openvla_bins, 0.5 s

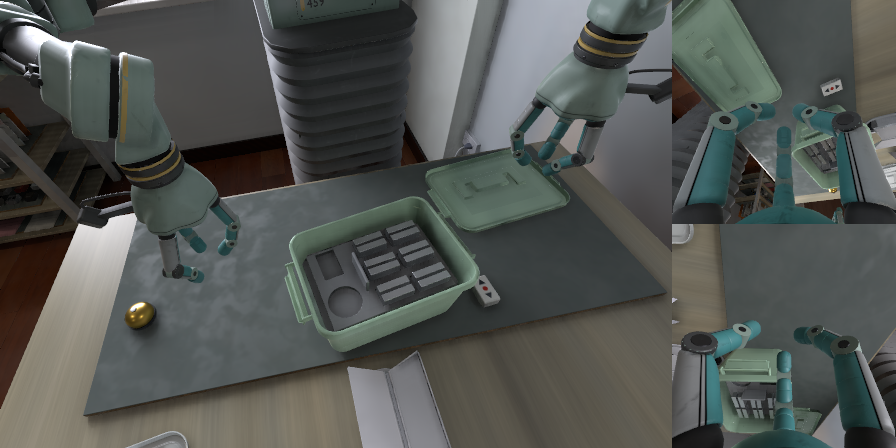R -185 40 481, 7 66 75, 16 -75 64, 37, tips 0 -37 146, 18 11 147, -18 10 147. L 304 -98 496, 3 62 79, 33 74 -59, 23, tips 0 20 146, 17 -10 146, -17 -10 146. Base. Camera 554, -7 -64 -76

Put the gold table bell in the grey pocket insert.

45 148 139 134 157 160 65 128 128 128 128 128 128 128 128 128 122 162 127 131 127 134 42 128 128 128 128 128 128 128 128 128 128 128 128
